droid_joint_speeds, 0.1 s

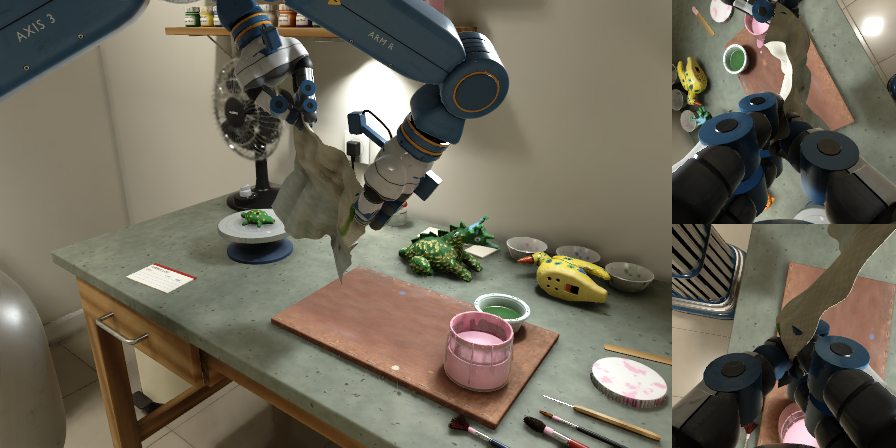R joints 16 45 -28 66 30 84 -52, 501 -371 254, -3 57 -82, 99 13 5, 0, tips 0 -4 116, 17 8 120, -17 7 119. L joints -12 61 45 66 -38 55 23, 529 -225 362, 10 -54 -84, -85 40 -36, 0, tips 0 4 116, 17 -8 120, -17 -8 120. Torso joints 253. Camera -23 -741 491, 72 59 -37, 63 -78 -1

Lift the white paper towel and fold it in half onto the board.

[-0.30, -0.21, -0.20, 0.27, -0.26, -0.50, 0.17, 1.00, 0.000, 0.000, 0.000, 0.000, 0.000, 0.000, 0.000, 0.000, 0.000, 0.18, -0.02, 0.00, 0.22, 0.16, -0.20, 0.29, 1.00, 0.000, 0.000, 0.000, 0.000, 0.000, 0.000, 0.000, 0.000, 0.000, 0.000]
